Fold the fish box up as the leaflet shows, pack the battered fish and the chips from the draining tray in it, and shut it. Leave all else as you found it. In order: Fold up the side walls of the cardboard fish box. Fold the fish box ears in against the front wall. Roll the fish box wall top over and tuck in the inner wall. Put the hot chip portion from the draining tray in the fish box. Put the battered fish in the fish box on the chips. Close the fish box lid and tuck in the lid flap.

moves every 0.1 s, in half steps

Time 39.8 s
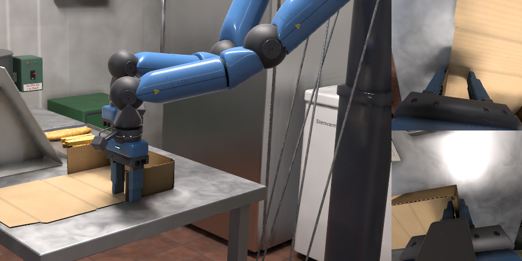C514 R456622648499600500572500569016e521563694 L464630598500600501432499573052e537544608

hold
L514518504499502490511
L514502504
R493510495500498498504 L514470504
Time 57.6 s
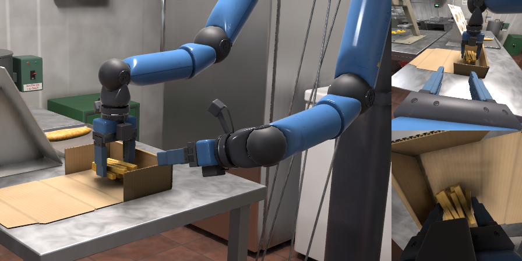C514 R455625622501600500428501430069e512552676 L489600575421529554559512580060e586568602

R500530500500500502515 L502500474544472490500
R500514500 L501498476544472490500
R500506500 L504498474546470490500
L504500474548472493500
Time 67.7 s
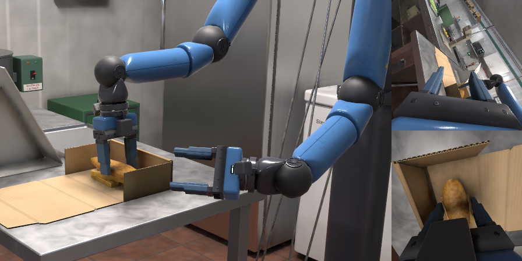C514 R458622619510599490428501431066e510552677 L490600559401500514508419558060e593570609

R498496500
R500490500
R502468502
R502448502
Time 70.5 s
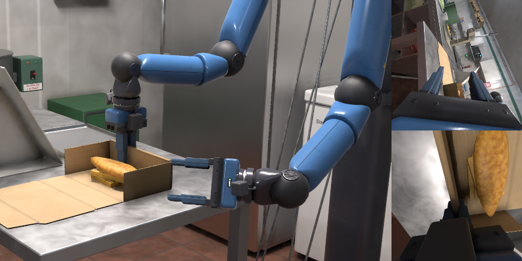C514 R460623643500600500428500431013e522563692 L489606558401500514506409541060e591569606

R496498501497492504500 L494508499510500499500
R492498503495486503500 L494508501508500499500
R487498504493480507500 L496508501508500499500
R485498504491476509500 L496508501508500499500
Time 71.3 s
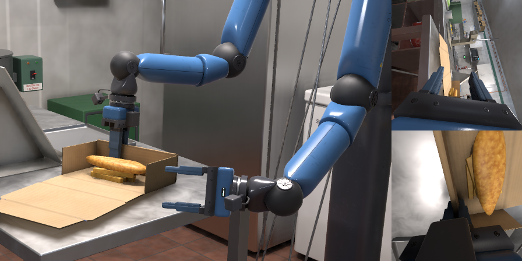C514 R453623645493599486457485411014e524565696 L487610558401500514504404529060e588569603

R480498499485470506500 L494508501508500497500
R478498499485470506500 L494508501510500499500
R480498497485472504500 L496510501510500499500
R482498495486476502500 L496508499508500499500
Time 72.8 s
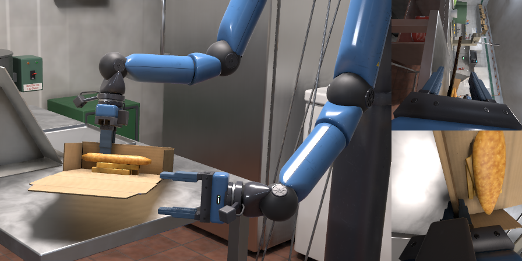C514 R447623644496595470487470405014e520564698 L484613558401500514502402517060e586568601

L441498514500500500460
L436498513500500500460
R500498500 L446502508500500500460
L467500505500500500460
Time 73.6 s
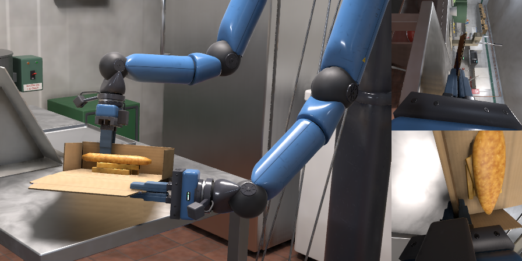C514 R447623644496595470487470406014e520564698 L470612561401500514503402518007e575564596

R500496500508500497500 L499476506477500503500
R500498498516500498500 L502466512465500505500
R501498496521500497500 L505460521456500508500
R501498494523500497500 L505454533448500509500
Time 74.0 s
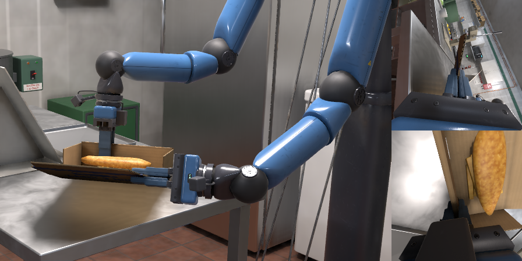C514 R447622643498599484487484402013e517562695 L470605565401500514506412546007e581567602

R501498492523500497500 L508448546442500508500
R501498492521500497500 L510446560438500509500
R501498494516500498500 L510446574436500511500
R500498498508500499500 L510448584436502511500
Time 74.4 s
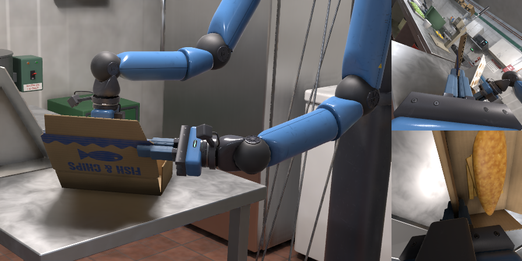C514 R447623642500600498486498401013e513558688 L472595576401501513510440579007e592570613

R502498498504500499500 L511454591434502509500
L511468592438502509500
R502500498500500500515 L510480588442502508500
L508492574451500507500
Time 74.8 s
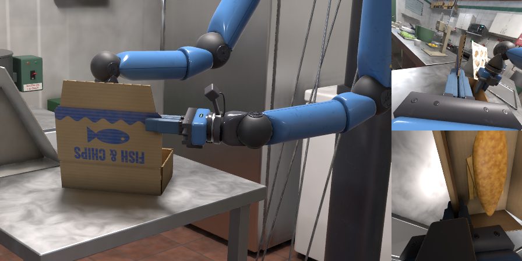C514 R447622642500600500486500401013e512558687 L475586598401500513513490599007e604571620

L506500559459500506500
R500498498 L504504545465502505500
R500494500 L503508535469502504500
R500482500 L504510531469500504500
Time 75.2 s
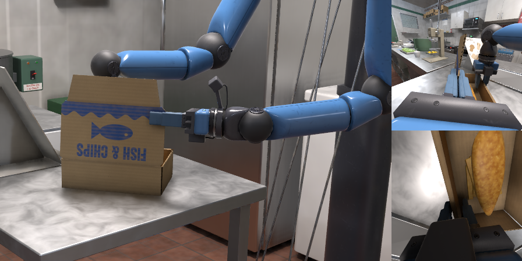C514 R447621642500600500486500401028e513558687 L476586607401500514513517598007e609570621

R500464502 L504512529469500504500
R500444502 L502514527469500504500
R502430502498500500472 L503514525467500503500
R513428520482500501500 L503516523467500501500
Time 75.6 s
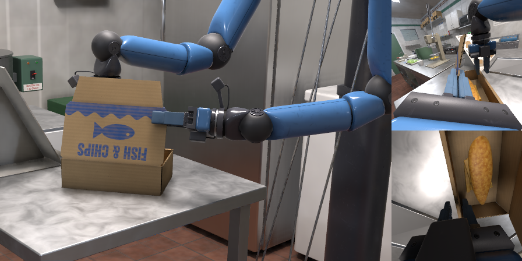C514 R447610642499600499486499401028e513558688 L477588613401499514512537592007e612570621

R527428540465500503500 L501518522469500502500
R536422542459500504500 L503520525467500501500
R542412530455498506500 L505522525467500503500
R544408514455498506500 L503522523469500504500
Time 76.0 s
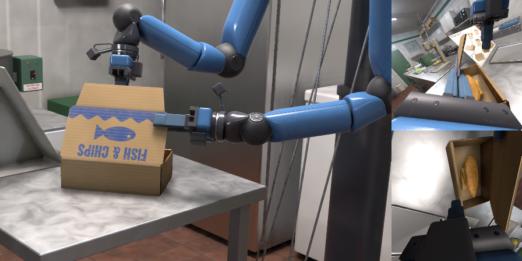C514 R456590650495594465488465407000e524566701 L478591618401499514511561579007e612570620

R544410500457500504500 L503524523469500502500
R540438488471500502500 L503528523463498503500
R534478475 L503532523459498504500
R528514445 L502526516467500503500
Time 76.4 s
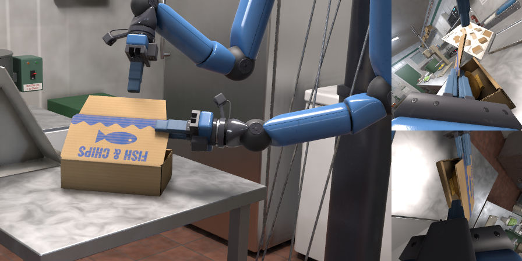C514 R463580648493587451489450414000e531568705 L479596623401499513508578561007e612570619

R521536420 L501518510480500501500
R513530439
hold
R500500498 L500502500
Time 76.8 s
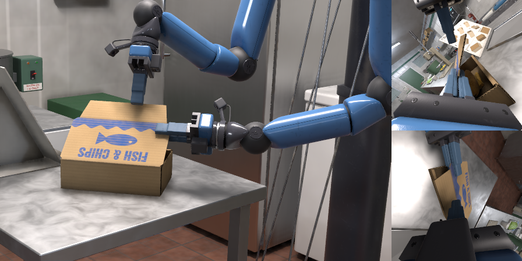C514 R466585636493587451489450414000e532568703 L479598624401500514507584554007e612570619

hold
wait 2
R498500500
hold
R498500500
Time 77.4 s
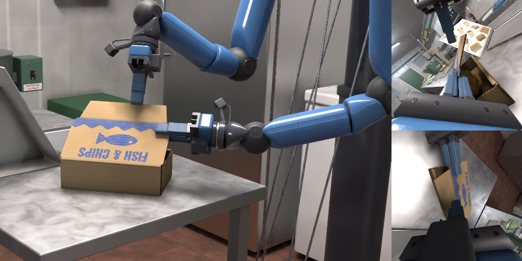C514 R466585637493587451488450414000e532568703 L479598624401500514507584554007e612570619

hold
hold
R501522510
R503542521
R504546517
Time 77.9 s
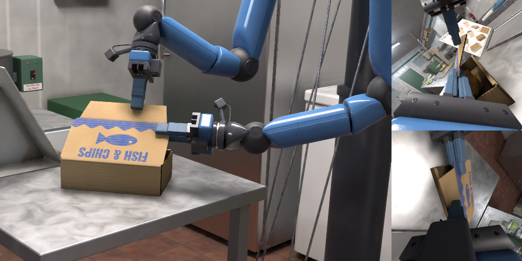C514 R466589639493587450489450414000e534569705 L479599624401500514507584554007e612570619

R503542510
R501546506
R501550506
R501548504
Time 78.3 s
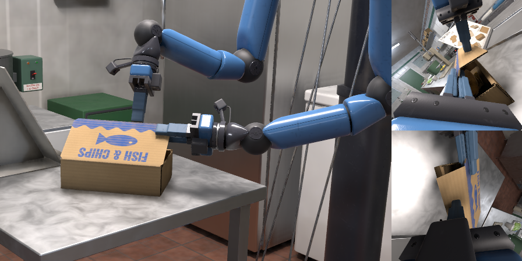C514 R466598640493586450489449414000e538570707 L479599625401500514507584553007e612570619

R500542498
R500534488
R499526476
R498516469
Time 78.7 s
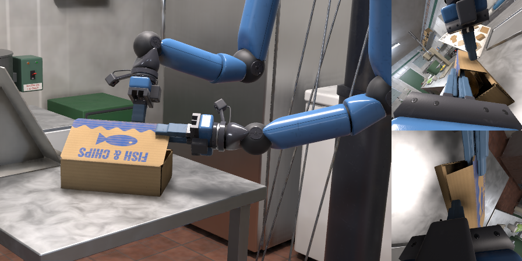C514 R466605638493586450488450414000e538570707 L479599624401500514507584553007e612570619

R498510471 L498500500500498500500
R501504494 L499510506488500500500
R504500515 L500522512475500503500
R503498521 L502530514467500505500
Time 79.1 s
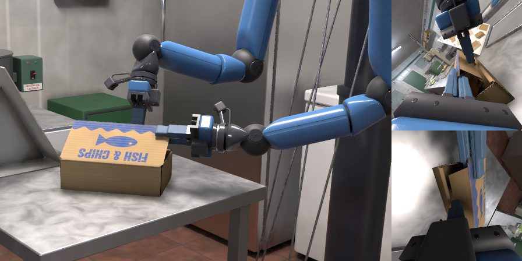C514 R466606637493587451488450414000e538569706 L479601625401500513506589546007e611570619

R501498518 L502532516465502505500
R501500518 L502542512465502501500
R499498520502500498500 L503552508470500498514
R486484516510500497500 L503558507477500495510
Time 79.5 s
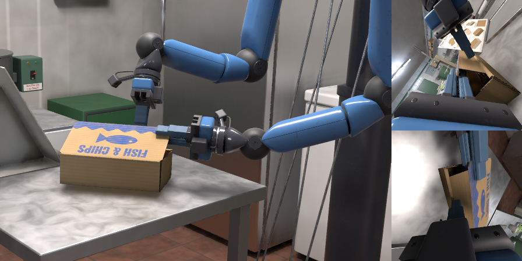C514 R468605641493587451489451414000e539570708 L479600627401495513499596527009e609570619

R471470504521500495500 L503560505481500491500
R462476480529500494500 L504554503
R461492464531500494500 L510542501
R470508471531500496500 L530542500
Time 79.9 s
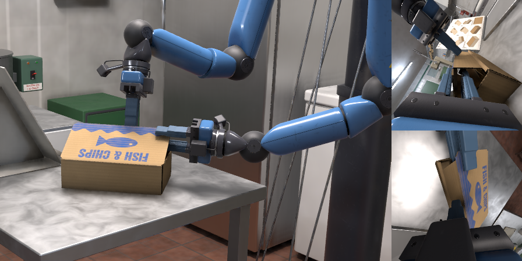C514 R462601638496595468487468406000e528566699 L479603627401497513500598521025e609571619

R476520486529500496500 L551540497
R486524498523500497500 L565528497
R497518504518500499500 L565508495
R505518509518500499500 L559508494498500500500
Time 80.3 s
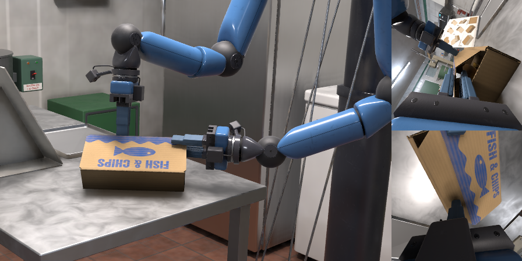C514 R458606637498599486487486402000e522563692 L490607627401500514502598520017e619569619

R505522509518500499500 L543508494
R501526506512500498500 L523506495
R499530506
R499534508 L500504500
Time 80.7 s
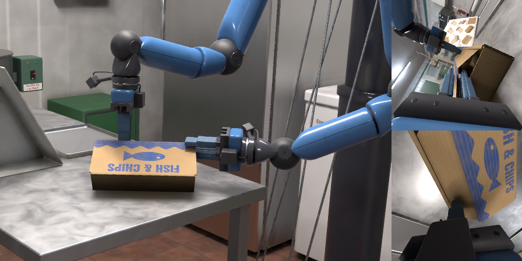C514 R459609638500600495487495401000e521562690 L496608626401500514502598519018e624568619

R499530506
R500524502
R500518498
R500514498
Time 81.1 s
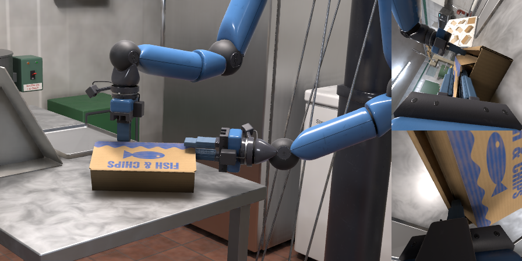C514 R459616638500600495487495401000e521562690 L496608626401500514503598519018e624568619

R500510498 L500498498
hold
R500504500
hold
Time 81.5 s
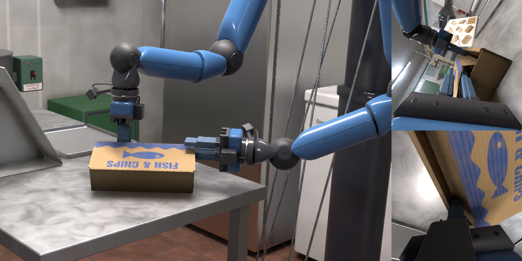C514 R459617638500600495487495401000e521562690 L496608626401500514503598519018e624568619

hold
R500490500 L500500500500500500482
R500476500
R498462502
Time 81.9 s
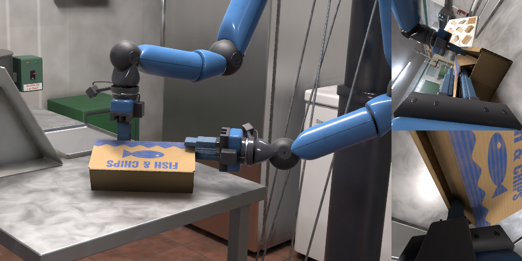C514 R459614638500600496487496401000e521562690 L496608626401500514503598519018e624568619

R501454504498498502540
R519450521488486502540
R539454536476476501540
R554470530462478501540
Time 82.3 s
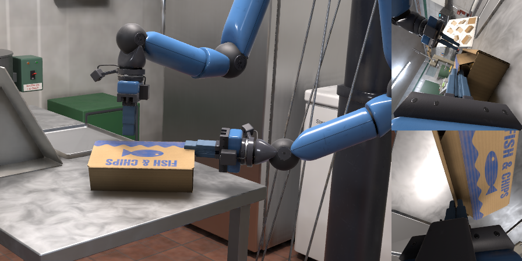C514 R463604642500599486496486401013e526565696 L496608626401500514503598520002e624568619

R565486511449486501540
R565502495450492499540
R556514488458498498534
R534512489476500499500
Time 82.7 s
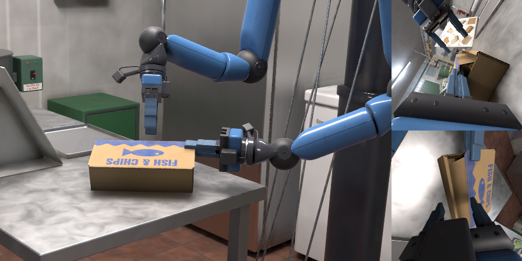C514 R475603643501590456503456410064e542570709 L496608626401500514503598520002e624568619

L498500498
hold
hold
hold
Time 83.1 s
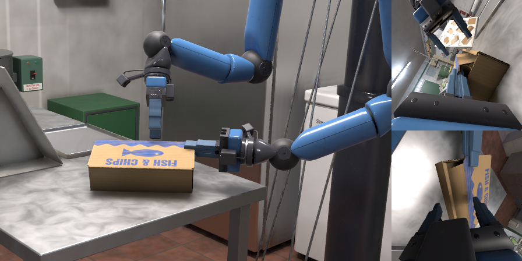C514 R477604642502587450503450413076e544571710 L496608626401500514502598520002e624568619

hold
R502500502
hold
R502500502
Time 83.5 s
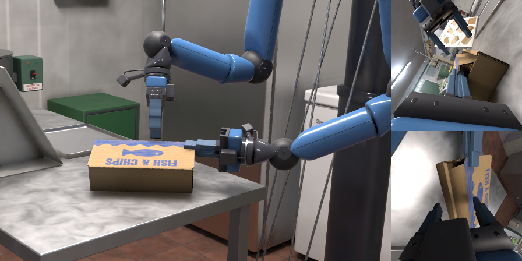C514 R477604642502587450503450413076e544571710 L496608626401500514502598520002e624568619

hold
R500500500
hold
R505508493500502500500
R511520479500506500500
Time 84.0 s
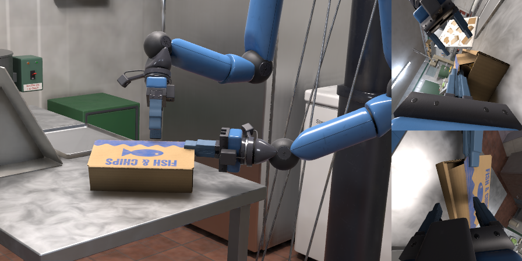C514 R478605642501587450502450413076e545571710 L496608626401500514502598520002e624568619

R512526471498508500500
R508522471
R504516474
R499508476
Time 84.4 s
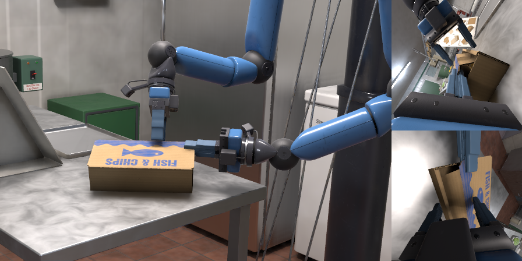C514 R480610636500586450499450414076e545571710 L496608626401500514502598520002e624568619

R499504478
R501504478
R501506478
R501508480500500500500
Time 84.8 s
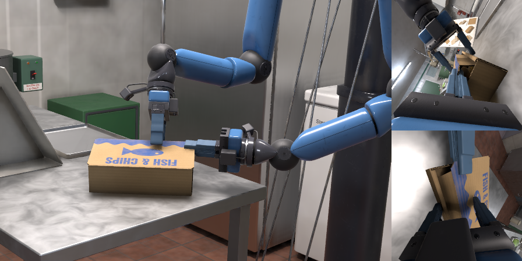C514 R480611631500586450499450414076e543570708 L496608626401499514502598520002e623568619

R499508482
R498506486
R499506490
hold
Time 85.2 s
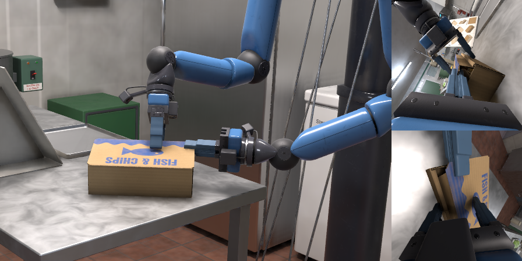C514 R479612628500587450499450413076e542570707 L496608626401499513502598519002e623568619

hold
hold
L500502500500500498515
hold
hold
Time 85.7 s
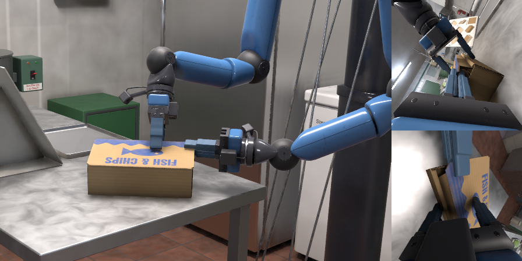C514 R479613628500587450499450413076e542570707 L496608626401499513502598519006e623568619

hold
hold
hold
hold
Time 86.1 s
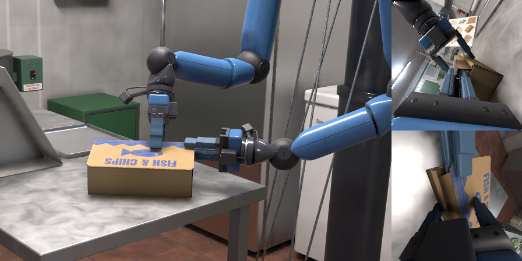C514 R479613628500587450499450413076e542570707 L496608626401500513503598519017e624568619

hold
hold
R500502500500498500500 L508498499
R500506500500496500500 L518498499
L533498495
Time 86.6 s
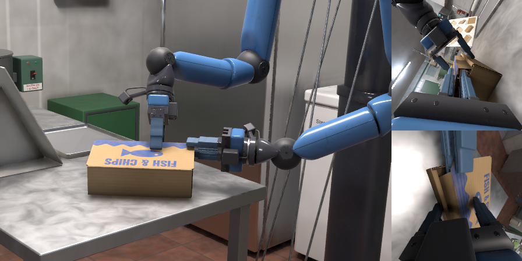C514 R479613628500587450500450413076e541570707 L498608626401500513503598519017e625568619

R500504500500500500496 L545498494
R500504502 L541498494
R501506504500500500492 L531500496
R501508506 L514500498
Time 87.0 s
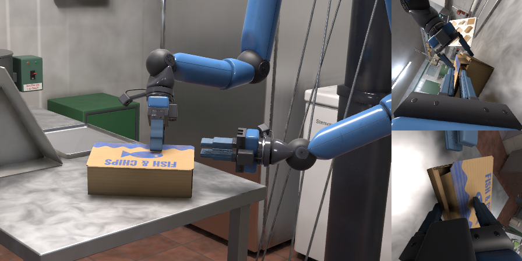C514 R479614628500586450500450414076e542570707 L506608624401500513503598519017e632565621

R499510504500500500489
R499510504 L500500500
R499510504500500500495
R499512504
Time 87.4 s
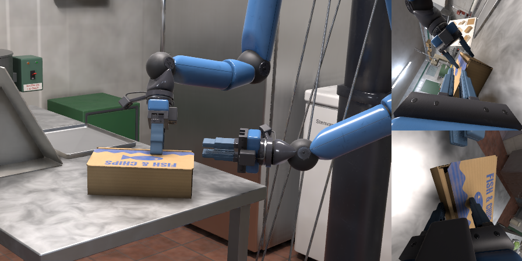C514 R479616629500586450500450414060e542570707 L507608624401500513503598519017e633565621

R499512504
R499516504
R500520502
hold
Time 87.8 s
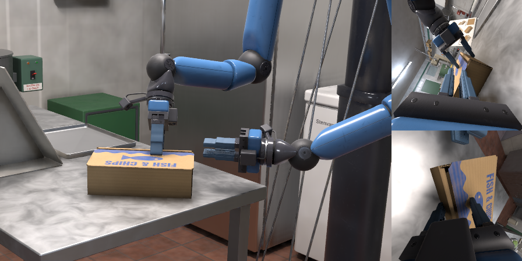C514 R479617629500585448501448415061e543570708 L507608624401500513502598519017e633565621

R501522504
hold
hold
hold
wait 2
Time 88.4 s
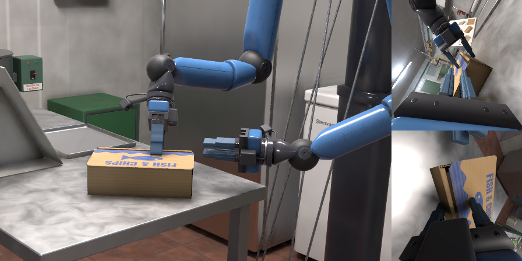C514 R479617629500584446501446416062e543570708 L507608624401500513502598519017e633565621

L494502497
hold
hold
hold
R501520504504500499495
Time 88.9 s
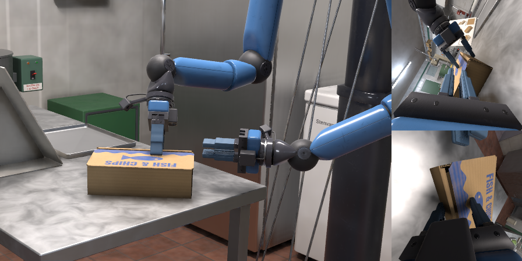C514 R479617629500584446501446416061e543570708 L507608624401500513502598519017e632565621

R501520506502500498491
R501520508500500500500
R501520510498500500487
R501520510500500498500
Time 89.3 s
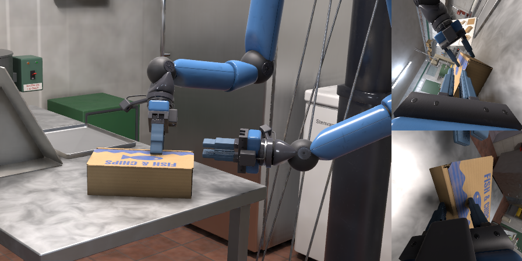C514 R479616630499581441501441419054e545571710 L507608624401500513502598519017e632565621

R503524508504500499500
hold
R501524506507500497500
hold
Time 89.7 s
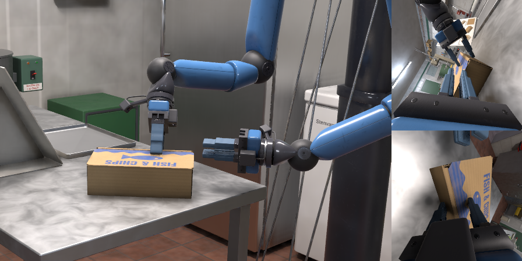C514 R479617630500580440501440420053e545571710 L507608624401500513502598519017e632565621

R501524506506500499506
hold
hold
L496500499
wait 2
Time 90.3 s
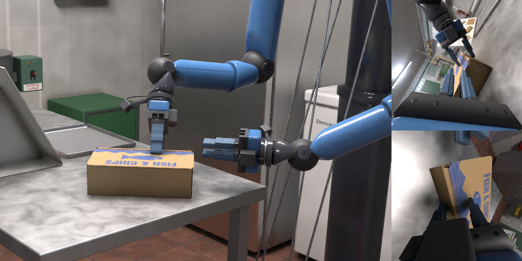C514 R479617630499580440501440420053e545571710 L507608624401500513502598519017e632565621

R501514506508498497514 L502494498
R503504507508498497513 L510488497
R500488502504500501500 L515486496
R501478504 L517486494500500500540
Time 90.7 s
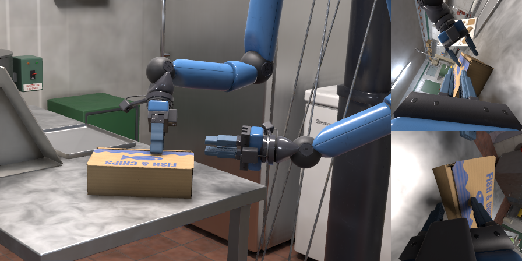C514 R479617631501581442500442419067e545571710 L508606624401500513503598519017e635564622

R503462510 L517484494500500500540
R500448514502500500500 L517484496500500500540
R490442517510500499500 L515484496500500502540
R479440517518500499500 L515486496500500500539
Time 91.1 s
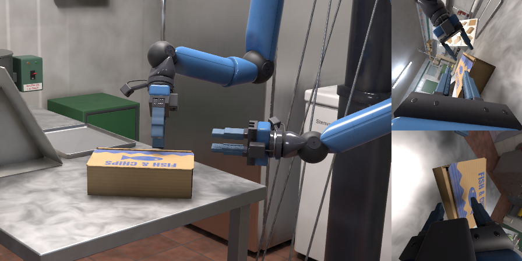C514 R479608633500582443500443418066e544571710 L512602623401500513503598519028e639562624

R474438514522500499500 L513486496
R474436514524500499500 L513486494
R475436517524500499500 L515486494
R478440515522500499500 L515486496
